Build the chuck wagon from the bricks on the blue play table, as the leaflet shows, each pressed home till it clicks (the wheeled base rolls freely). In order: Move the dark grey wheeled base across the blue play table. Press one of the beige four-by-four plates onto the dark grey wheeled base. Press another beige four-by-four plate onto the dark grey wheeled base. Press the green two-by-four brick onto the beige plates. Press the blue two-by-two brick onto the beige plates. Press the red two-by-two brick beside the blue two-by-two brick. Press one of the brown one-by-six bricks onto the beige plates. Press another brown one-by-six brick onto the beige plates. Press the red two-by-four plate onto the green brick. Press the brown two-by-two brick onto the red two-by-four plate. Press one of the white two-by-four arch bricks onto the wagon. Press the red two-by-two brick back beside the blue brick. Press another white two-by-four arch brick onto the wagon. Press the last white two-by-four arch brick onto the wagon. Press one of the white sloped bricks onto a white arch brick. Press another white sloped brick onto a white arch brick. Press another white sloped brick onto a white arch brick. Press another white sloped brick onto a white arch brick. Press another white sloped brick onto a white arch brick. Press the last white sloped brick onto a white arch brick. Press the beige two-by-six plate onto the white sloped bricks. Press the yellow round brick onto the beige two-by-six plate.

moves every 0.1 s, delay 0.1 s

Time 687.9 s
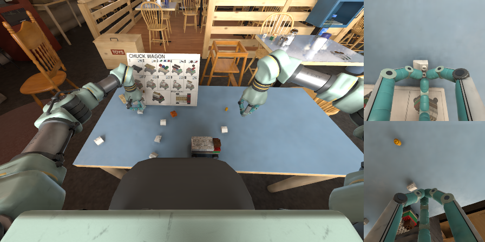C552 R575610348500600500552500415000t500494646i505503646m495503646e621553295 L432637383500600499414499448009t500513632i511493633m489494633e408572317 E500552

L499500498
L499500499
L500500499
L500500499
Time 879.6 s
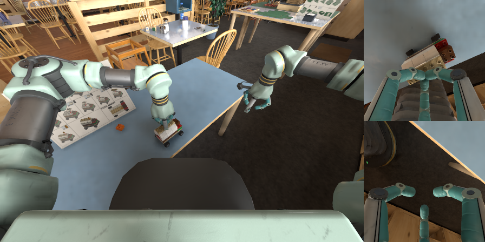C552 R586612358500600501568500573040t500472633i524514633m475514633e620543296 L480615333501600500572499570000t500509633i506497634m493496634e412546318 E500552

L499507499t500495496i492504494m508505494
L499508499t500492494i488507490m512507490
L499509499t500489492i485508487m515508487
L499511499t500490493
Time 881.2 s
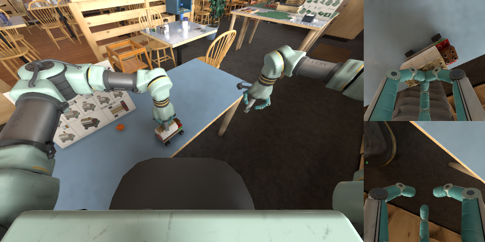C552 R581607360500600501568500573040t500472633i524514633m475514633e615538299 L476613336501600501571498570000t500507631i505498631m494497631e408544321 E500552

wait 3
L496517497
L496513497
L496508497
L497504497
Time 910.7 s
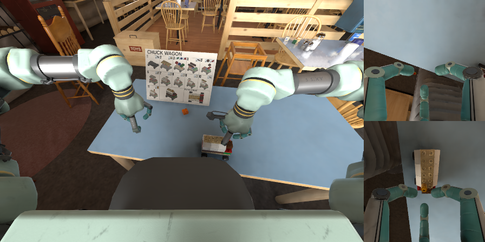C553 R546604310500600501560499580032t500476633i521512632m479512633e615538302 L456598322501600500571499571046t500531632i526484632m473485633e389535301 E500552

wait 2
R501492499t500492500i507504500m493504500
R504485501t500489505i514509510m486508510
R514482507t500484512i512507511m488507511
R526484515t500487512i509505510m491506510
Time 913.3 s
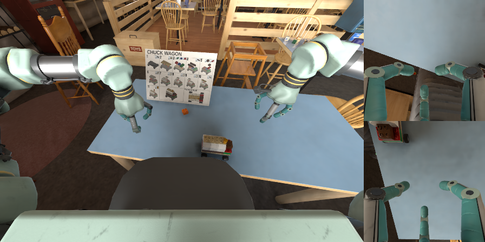C553 R588595334499600501559500581070t500457645i537522646m463522646e633536279 L456598322501600500571499571046t500531632i526484632m473485633e389535301 E500552

hold
hold
hold
hold
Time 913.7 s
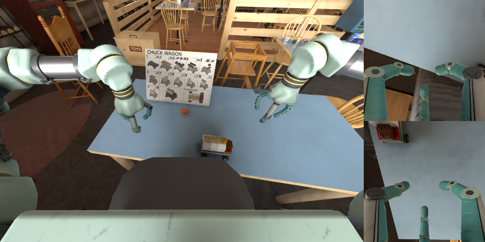C553 R588595334499600501559500581070t500457645i537522646m463522646e633536279 L456598322501600500571499571046t500531632i526484632m473485633e389535301 E500552

done
